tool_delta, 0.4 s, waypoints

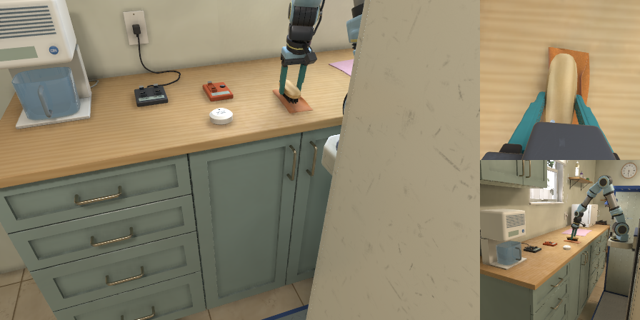R 154 428 1003, -5 98 20, 97 0 23, 45. Camera 1375, -1 57 82, 100 1 0

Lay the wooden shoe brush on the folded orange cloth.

R495514516500500500494
